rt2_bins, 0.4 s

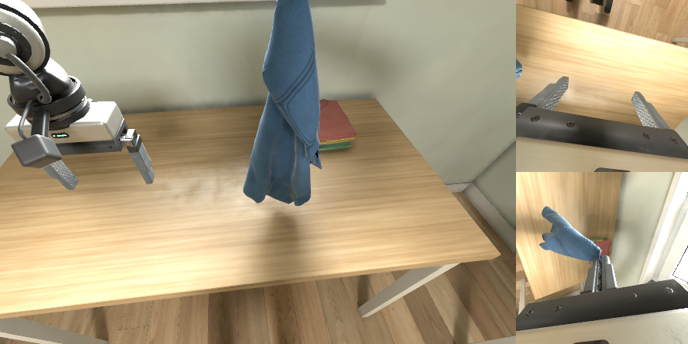R 434 -86 1290, 59 2 -81, 77 31 56, 3. L 382 203 1042, 0 0 -100, 0 100 0, 110. Base. Head -6 49. Camera 118 -8 1331, 66 -6 -75, -10 -100 0

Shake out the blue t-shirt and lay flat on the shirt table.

0 132 128 183 149 122 99 243 128 128 128 128 128 128 0 128 128 128 128 128
